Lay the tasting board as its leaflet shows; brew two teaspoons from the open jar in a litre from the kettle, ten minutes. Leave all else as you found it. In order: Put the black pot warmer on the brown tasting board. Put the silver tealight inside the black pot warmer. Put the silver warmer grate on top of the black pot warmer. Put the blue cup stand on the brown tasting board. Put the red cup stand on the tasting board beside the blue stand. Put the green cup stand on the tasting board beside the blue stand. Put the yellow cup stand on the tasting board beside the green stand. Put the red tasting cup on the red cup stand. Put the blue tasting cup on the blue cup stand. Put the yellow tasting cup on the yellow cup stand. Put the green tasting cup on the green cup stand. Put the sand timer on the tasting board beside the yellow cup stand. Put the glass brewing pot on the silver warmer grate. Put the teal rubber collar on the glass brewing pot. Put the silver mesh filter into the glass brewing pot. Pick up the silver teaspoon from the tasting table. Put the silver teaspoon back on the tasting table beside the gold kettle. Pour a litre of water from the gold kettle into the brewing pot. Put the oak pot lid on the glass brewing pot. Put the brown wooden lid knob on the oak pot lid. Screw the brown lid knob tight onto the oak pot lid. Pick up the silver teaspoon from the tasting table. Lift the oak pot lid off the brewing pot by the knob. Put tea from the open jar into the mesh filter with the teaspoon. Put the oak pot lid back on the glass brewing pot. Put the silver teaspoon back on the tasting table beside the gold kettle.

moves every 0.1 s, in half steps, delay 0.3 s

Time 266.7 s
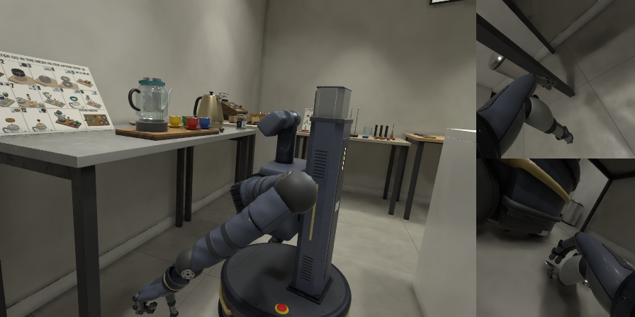C511 R550729587480579442439444444011t515535624i524562625m506561624r490540565l479539559e596639600 L453645406500600500594500466096t515512623i524394624m507394626r490460566l479461560e534544386

Rt499492502i501503501m500503502r500500503l500500503
Rt499495501i501500500m500501501r500500503l500500503
R500502500t499496502i501500501m500500501l500500503
Rt500501502i500497501m500496501
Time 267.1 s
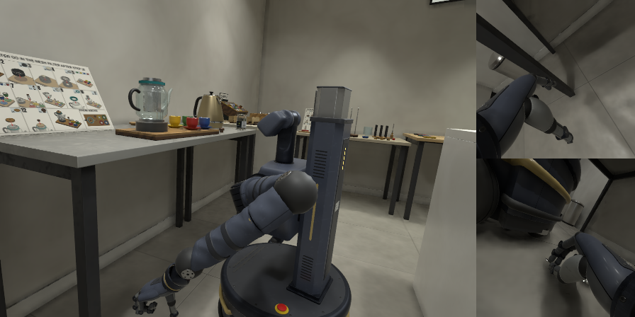C511 R550730586480579442439444444000t516543622i523558624m506557623r490540562l479539556e596639600 L453645406500600500594500466096t515512623i524394624m507394626r490460566l479461560e534544386

Rt500501501i500497501r500500501
Rt500503500i500495500m500496500
Rt499504500i500494500m500494500
Ri500494499
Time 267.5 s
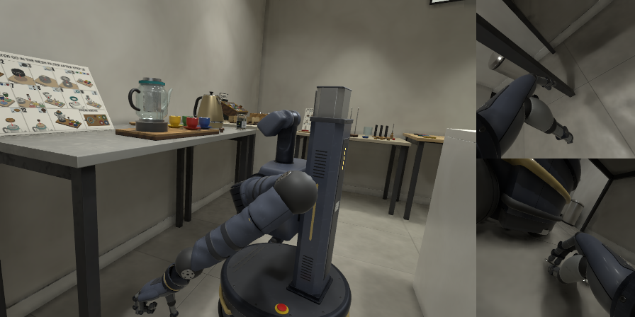C511 R550730587480579443439444444003t516539624i524557626m506556626r490540566l479539560e595639600 L453645406500600500594500466096t515512623i524394624m507394626r490460566l479461560e534544386

Rt500501500i500498499m500499499
Rt501506498i499495498m500496498r500501499l500500499
Rt501508497r500500497l500500497
Rt501509497i499495499m500495498
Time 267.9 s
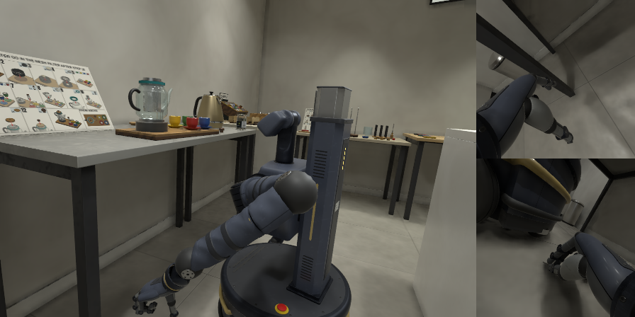C511 R550730586480579442439444444000t515541625i524551625m506552626r490540566l479539560e595640600 L453645406500600500594500466096t515512623i524394624m507394626r490460566l479461560e534544386

Rr500500497l501500497
R500498500t501509497i498495498m499495498r500500497l501501498
R500498500505500497500t501510497i498494498r500500497l501501498
R500498500510500496500t501511496r500500497l500500498
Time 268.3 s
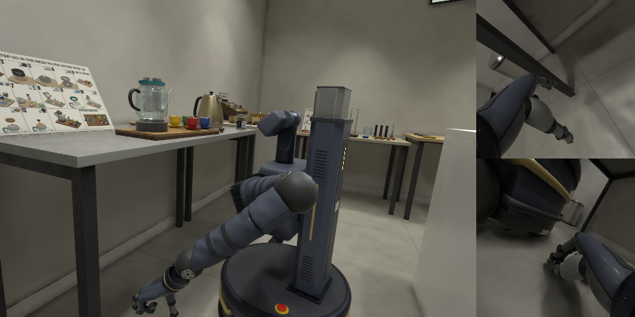C511 R550730586480579442439444444000t515543624i524550625m507551625r490540563l479539557e595640600 L453645406500600500594500466096t515512623i524394624m507394626r490460566l479461560e534544386

R500496500518498495500r500500497l500500498
R498496501526498493500t501509497i498496498l500500498
R497496499529498494500t501508497r500501498l500501498
R499496498531496492500t501509497
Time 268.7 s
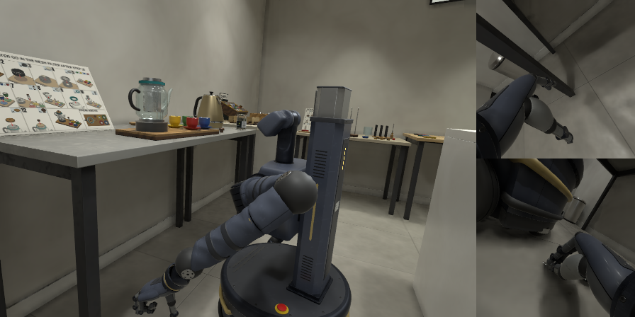C511 R550730586482583447438448441000t515543624i524550626m506551625r490540560l479540554e599638601 L453645406500600500594500466096t515512623i524394624m507394626r490460566l479461560e534544386

R499496498531496492500t501510496i499495498m500495497l500501499
R497496499532498494500t501511496i499494498r499501499l500501499
R500496500531498492500e518462524
R500496500531496492500r499501499
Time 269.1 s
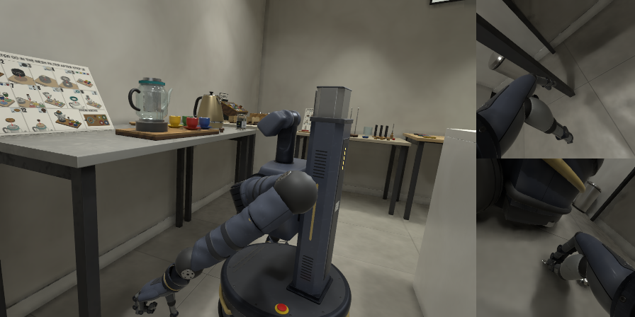C511 R550729587488594467438467429000t515543624i523551625m506551625r491541558l479541552e608630605 L453645406500600500594500466096t515512623i524394624m507394626r490460566l479461560e534544386

R497498499532496491500t501510497i498495498m499495498r500501499
R497498499532498491500t501509497r500502499
R497498502529500489500i499495498
R497500502525500484500t501508497i499496498m500496498r500501500
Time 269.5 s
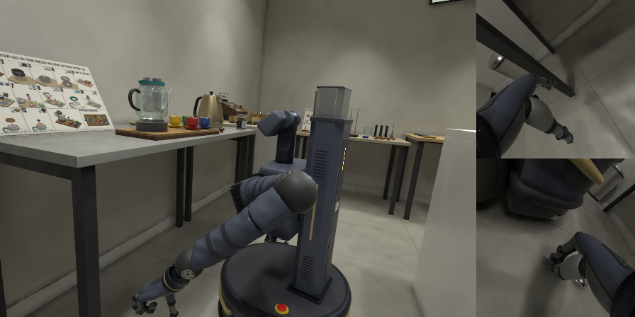C511 R550729588496600493438492422000t515543624i524550625m507551625r490542557l478542551e612621611 L453645406500600500594500466096t515512623i524394624m507394626r490460566l479461560e534544386

R497500502523500481500r500500501
R495500503523500481500l500500501
R495502503525502480500t501510496i499495498m499495497
R494502506526502481500
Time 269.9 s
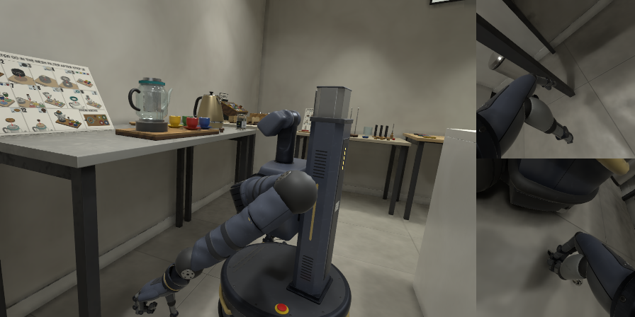C511 R550729589506599513439514422000t515543624i524550625m506550625r490543556l478542551e607617617 L453645406500600500594500466096t515512623i524394624m507394626r490460566l479461560e534544386

R494504506526502481500t501511496i498494498r500500499l500500499
R495504508526502481500
R496502505519502486500
R496500505512502490500
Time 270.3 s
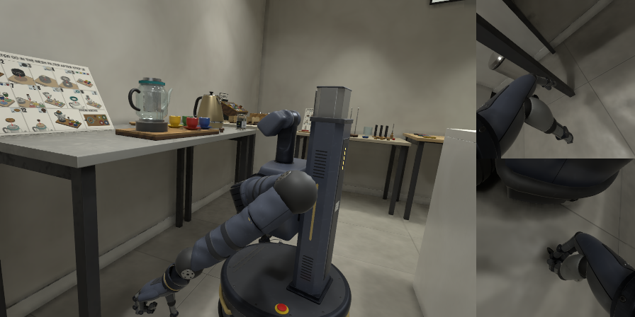C511 R549729591520593531442537428000t515544624i524550625m506550625r490543557l478542552e605621615 L453645406500600500594500466096t515512623i524394624m507394626r490460566l479461560e534544386

R499500503508500495500
R500500500
hold
hold
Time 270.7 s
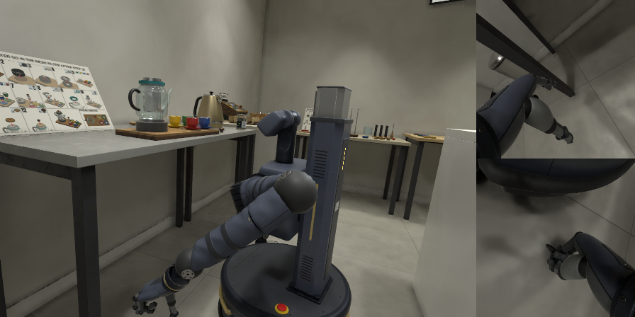C511 R548729592528587541445549433000t515544624i523550625m506550625r490543556l478542551e603624613 L453645406500600500594500466096t515512623i524394624m507394626r490460566l479461560e534544386

hold
hold
hold
hold
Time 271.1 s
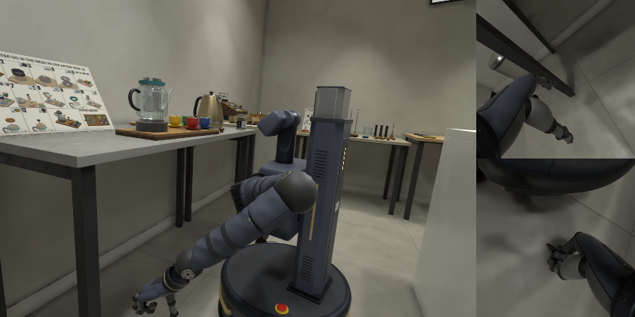C511 R549729592528586542445550433000t515544624i523550625m506550625r490543556l478542551e603625613 L453645406500600500594500466096t515512623i524394624m507394626r490460566l479461560e534544386

hold
hold
hold
hold
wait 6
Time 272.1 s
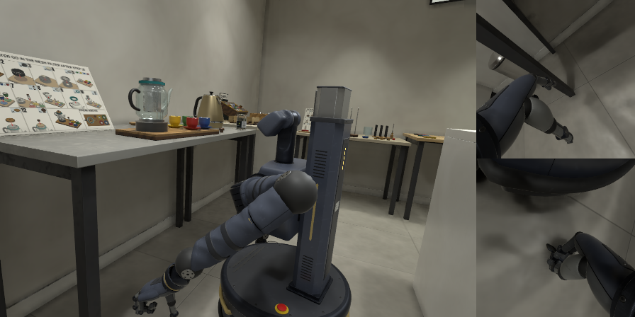C511 R549729592528587542445550433000t515544624i523550625m506550625r490543556l478542551e603625613 L453645406500600500594500466096t515512623i524394624m507394626r490460566l479461560e534544386

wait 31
R500492500495500503500t501509497i499495498
R501482502490500506500t501505498i499497499m500497499r500501499
R504474502483500511500r499500500
R504472500476500515500i499497499r500500501l501500501
R504480500472502515500t501503499i500499499m500499499l501499502
R504490500468506513500t501499500i500502500m500502500r500500504l501499503
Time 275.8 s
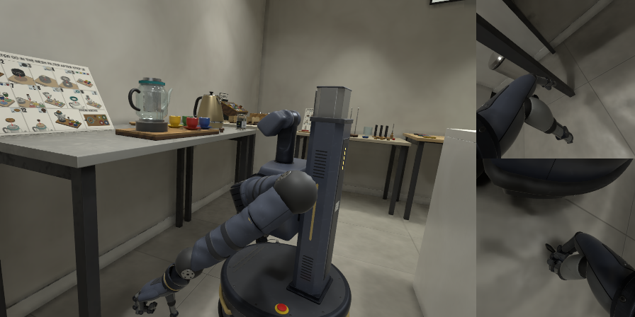C511 R549727592525590537443544430000t515543624i523551626m506551625r490543556l478542551e604623614 L453645406500600500594500466096t515512623i524394624m507394626r490460566l479461560e534544386

R502498499467508511500t500493500i501509501m500507500r500499506l501498506
R502500499467508511500t500495500i500504500m500505500r500498504l500499504
R502502499468506513500t500493501i500506500m500506500r500499503
R502502496468506513500r500500502l500500502
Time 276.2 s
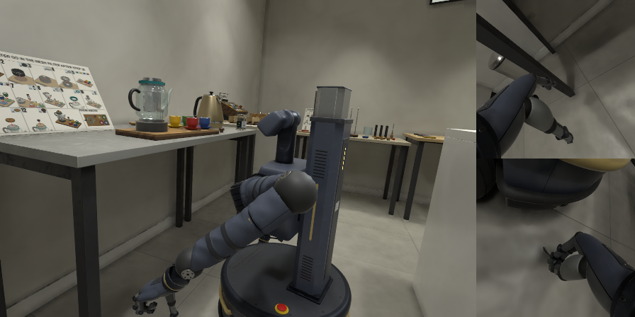C511 R549723591515598512437519425000t515541624i524554626m506553625r490542560l479540555e607614619 L453645406500600500594500466096t515512623i524394624m507394626r490460566l479461560e534544386

R500502493467506511500t500495500i500504500m500504500r500500502l501499502
R501504494467508511500i500503500m500503500r500500502l500500502e504526481
R501504494468508513500t500497500i500503500m500504500l500500501
R501504494468506513500t500497500i500503500m500504500r500499501l500500501
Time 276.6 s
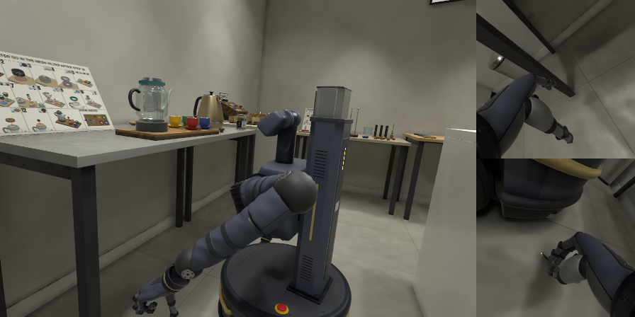C511 R549724589507599491433498426009t515535625i524559626m506559625r490541563l478539558e609615617 L453645406500600500594500466096t515512623i524394624m507394626r490460566l479461560e534544386

R501506494471506511500r500499501
R500508496476506510500t500498500
R499512491i500501500
R499518491496500500500
